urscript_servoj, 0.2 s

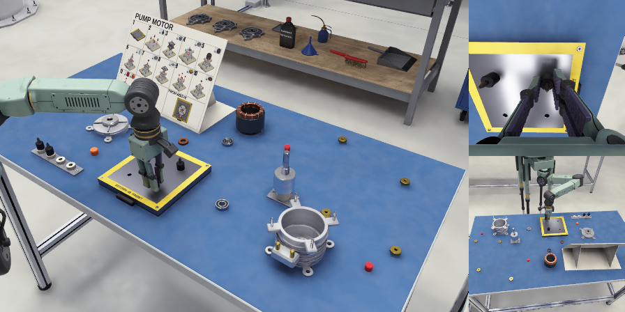R joints -41 106 83 114 73 89 33, 644 -139 51, 1 0 -100, -96 29 -1, 20. Torso joints 618. Base. Camera -122 -608 796, 75 25 -61, 31 -95 0
servoj([-0.7077, 1.8489, 1.4544, 1.9848, 1.2767, 1.5611, 0.5764])
rq_move(212)
set_torso([0.618])
set_base([0.000, 0.000, 0.0000])

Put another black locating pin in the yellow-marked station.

servoj([-0.7073, 1.8430, 1.4634, 1.9888, 1.2854, 1.5546, 0.5747])
rq_move(229)
set_base([0.000, 0.000, -0.0001])
